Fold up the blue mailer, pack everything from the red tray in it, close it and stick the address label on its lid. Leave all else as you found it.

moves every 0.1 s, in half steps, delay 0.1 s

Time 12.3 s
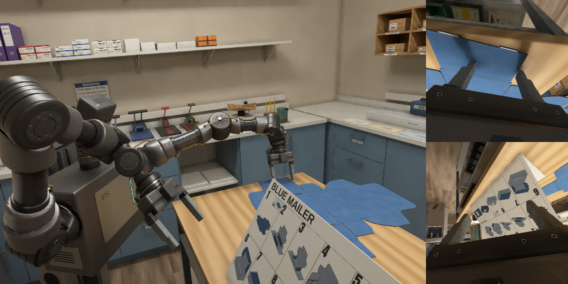C517 R480601402560575470545500589110e421517375 L572646559507594465598500520080e503577566

R503482503e497484499 L501494508e501488497
R501466504e499468498 L502478506e501472497
R499454503e499456498 L503458501e503456497
R497446499e494452496 L499442498e500448496
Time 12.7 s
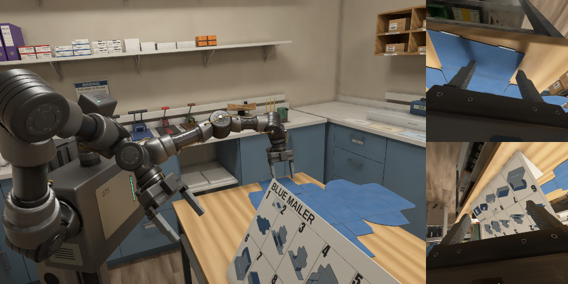C517 R481596403560575470545500589110e421514374 L573644560507594466598500520080e503575566

R499444496e494452496 L499440496e500446496
R499450498e497452499 L499448498e501450497
R500456500e502454499 L500456500e501454497
R501456502e501454502 L503456501e501454497
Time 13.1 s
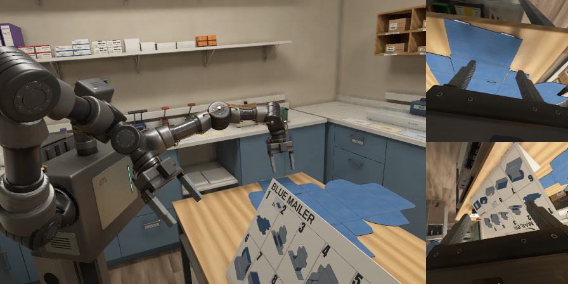C517 R480586402560575470545500589110e420505374 L572633560507594466598500520080e503565565

R500454500e500454500 L500454500e499452498
R499452498e500454500 L499452498e500452500
R499454498e502454499 L499452498e500452500
R500456500e503454501 L500454500e500454500
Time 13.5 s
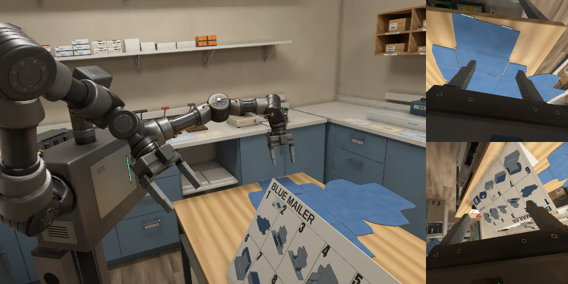C517 R480577402560575470545500589110e420496374 L572624560507594466598500520080e503556565

R501456502e501454502 L500456500e500454500
R500458500e501454502 L500458500e500456500
R500454500e500454500 L500456500e500454500
R499454498e502454499 L500454500e500454500
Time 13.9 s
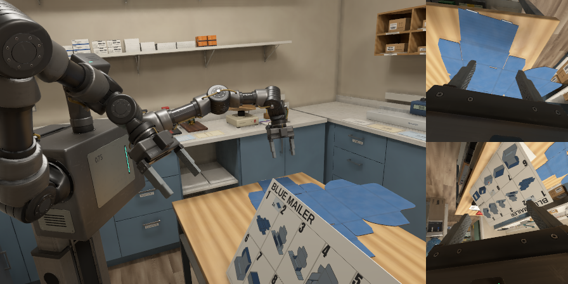C517 R480568402560575470545500589110e420487374 L573615560507594466598500520080e503547565

R498460501e504454500 L500458500e501456502
R500470500e510460504 L500470500e501464502
R500484500 L498486501
hold
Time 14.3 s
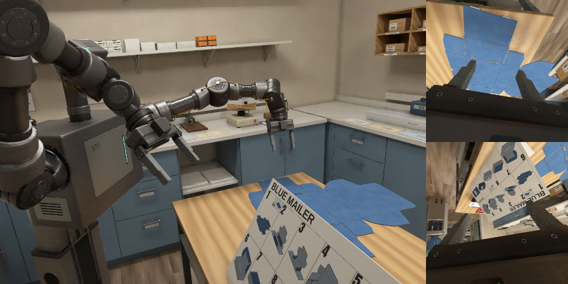C517 R480561402560575470545500589110e421478374 L573608560507594466598500520080e503539565

L500498500
hold
hold
hold
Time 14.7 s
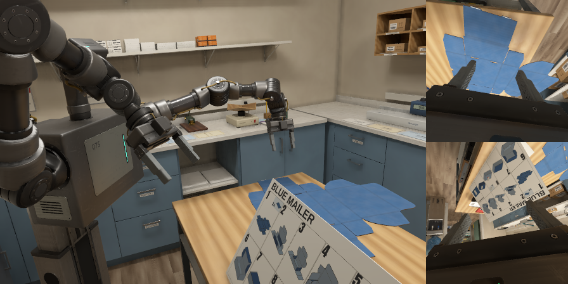C517 R480561402560575470545500589110e421478374 L573608560507594466598500520080e503538566

R500502500504506500500 L492498486501508497503
R501506502510512503500 L484496470500516496495
R500510500517520506500 L470492452501528491500
R499512498524526505500 L460490438499534487488
